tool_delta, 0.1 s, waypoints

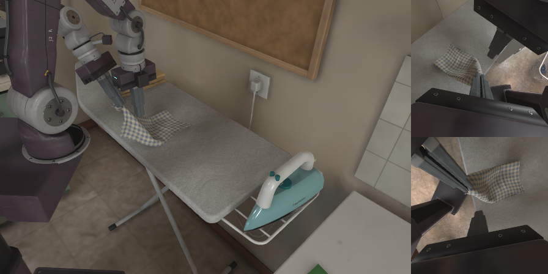R -186 522 783, 0 100 0, 73 0 69, 0. L -254 522 834, 46 87 -18, -36 0 -93, 2. Camera 1554, 1 62 79, 100 -2 0

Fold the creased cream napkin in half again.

R500500500500499500501 L500500500500500500501
